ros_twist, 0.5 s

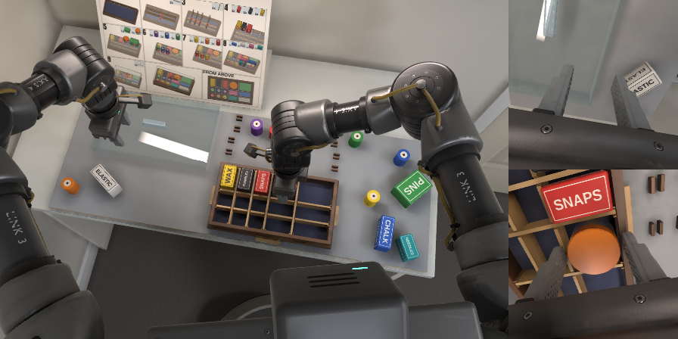R 460 -30 55, 0 0 -100, 97 -25 0, 64. L 593 338 132, 0 0 -100, -97 25 0, 44. Base. Camera 103 57 1113, 35 -2 -93, -8 -100 -1

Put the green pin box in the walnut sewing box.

right_twist: {linear: {x: 0.001, y: -0.002, z: 0.043}, angular: {x: 0.00, y: 0.00, z: 0.00}}
right_gripper: {position: 0.064}
left_twist: {linear: {x: 0.000, y: 0.000, z: 0.000}, angular: {x: 0.00, y: 0.00, z: 0.00}}
left_gripper: {position: 0.044}
cmd_vel: {linear: {x: 0.000, y: 0.000}, angular: {z: 0.000}}
